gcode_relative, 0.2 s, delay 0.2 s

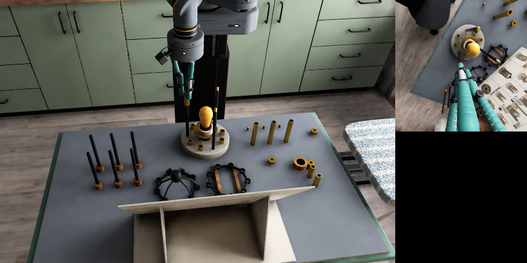R 429 -64 224, 0 0 -100, 9 100 0, 15. Base. Camera 1279 -61 863, -72 3 -69, 3 100 1

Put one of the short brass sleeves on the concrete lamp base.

G91 G1 X0.2 Y0.1 Z-36.7 A0.0 B0.0 C0.0 S10.0
